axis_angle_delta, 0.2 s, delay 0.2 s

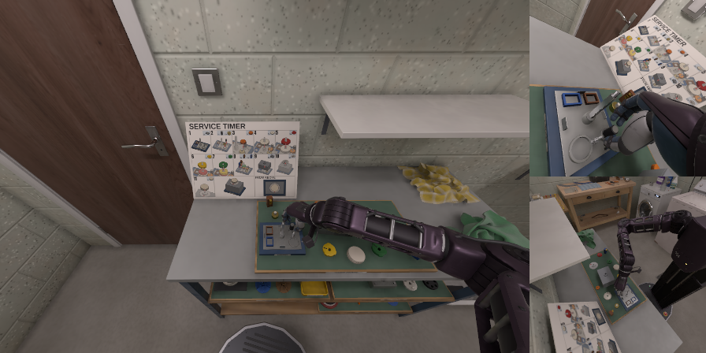R 442 2 65, 4 5 -100, 62 78 6, 25, tips 13 20 105, 21 57 105, 5 58 106, -8 35 49, -18 34 45. Base. Camera 131 17 574, 70 17 -70, 23 -97 0

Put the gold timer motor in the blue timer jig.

position: 1.9 2.6 4.5; rotation: -0.04 0.04 -1.00 12.3; gripper: 2.5; thumb: 0.0 0.0 0.0; index: -0.1 0.1 0.0; middle: 0.0 0.1 0.0; ring: 0.0 -0.1 0.5; little: 0.0 -0.1 0.3
